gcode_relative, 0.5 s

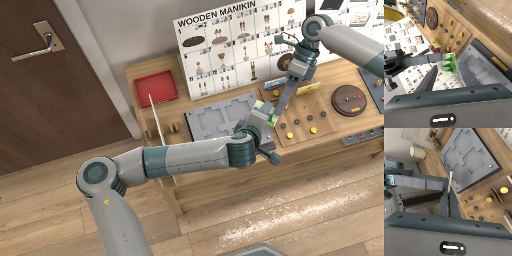R 598 -188 154, -50 49 -71, 51 -50 -70, 4. L 593 -136 156, 51 -50 -70, -50 50 -71, 68. Base. Camera 218 136 1233, 35 -5 -94, -28 -96 -5

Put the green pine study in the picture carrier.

T1 G91 G1 X0.0 Y0.0 Z0.0 A0.0 B0.0 C0.0 S0.0
T2 G91 G1 X5.3 Y-4.7 Z-7.4
